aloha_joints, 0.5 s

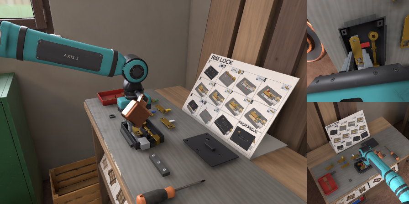R joints 3 4 104 0 72 85, 687 -30 58, 0 0 -100, 100 4 0, 26. Camera 464 -708 478, 37 84 -41, 92 -40 0
[0.048, 0.073, 1.810, -0.002, 1.258, 1.487, 0.24]

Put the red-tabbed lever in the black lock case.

[0.048, 0.076, 1.816, -0.002, 1.248, 1.487, 0.19]
